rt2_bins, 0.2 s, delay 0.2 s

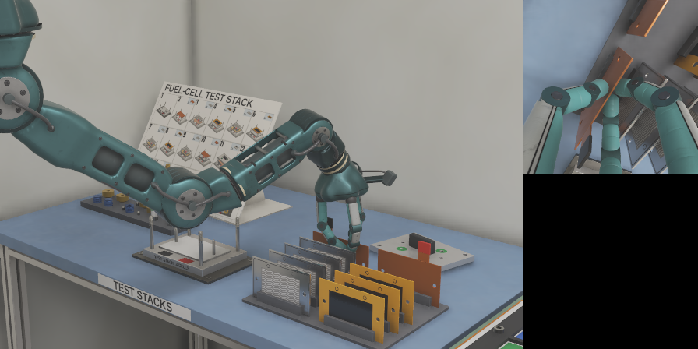R 689 -40 75, 7 -14 -99, -95 -32 -2, 7, tips 0 -12 153, 11 6 152, -10 6 153. Base. Camera -216 -1256 641, 49 83 -27, 86 -51 0

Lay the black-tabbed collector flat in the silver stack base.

0 128 128 128 128 128 128 254 128 128 128 127 127 128 127 128 127 128 128 128
